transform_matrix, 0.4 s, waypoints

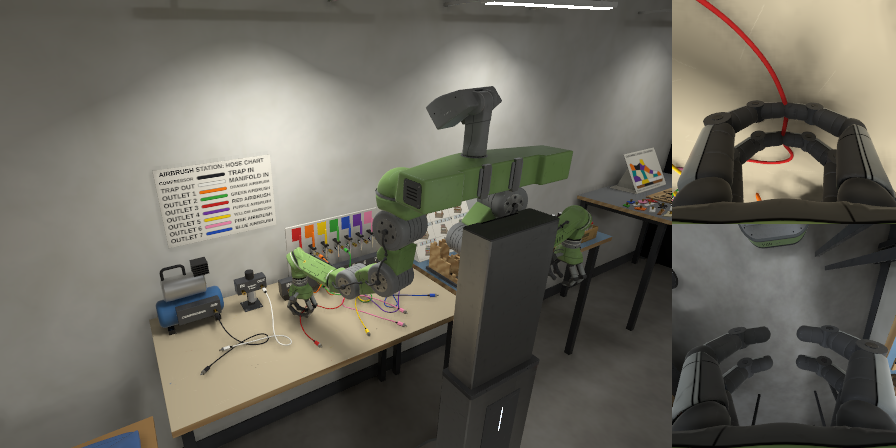R 17 -510 195, 0 0 -100, 100 -8 0, 25, tips 18 -21 131, 18 21 130, -18 21 131, -18 -21 131. L 548 307 22, -1 -2 -100, 75 66 -2, 0, tips 18 6 129, 18 -5 130, -18 -6 131, -18 5 130. Base. Camera -710 814 982, 81 -43 -39, -48 -88 -3
right matrix: 0.077 0.997 0.000 0.017 0.997 -0.077 0.002 -0.510 0.002 0.000 -1.000 0.195; gripper: 0.025; thumb: 0.018 -0.021 0.131; index: 0.018 0.021 0.130; middle: -0.018 0.021 0.131; ring: -0.018 -0.021 0.131
left matrix: -0.658 0.753 -0.008 0.548 0.753 0.658 -0.016 0.307 -0.007 -0.016 -1.000 0.022; gripper: 0.000; thumb: 0.018 0.006 0.129; index: 0.018 -0.005 0.130; middle: -0.018 -0.006 0.131; ring: -0.018 0.005 0.130
base: 0.000 0.000 0.000

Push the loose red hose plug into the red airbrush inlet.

right matrix: 0.077 0.997 -0.001 0.017 0.997 -0.077 0.001 -0.511 0.001 -0.001 -1.000 0.195; ring: -0.018 -0.021 0.130
left matrix: -0.625 0.781 -0.001 0.556 0.781 0.625 0.000 0.310 0.001 -0.001 -1.000 0.009; thumb: 0.018 -0.010 0.117; index: 0.018 0.020 0.109; middle: -0.018 0.020 0.109; ring: -0.018 -0.021 0.109
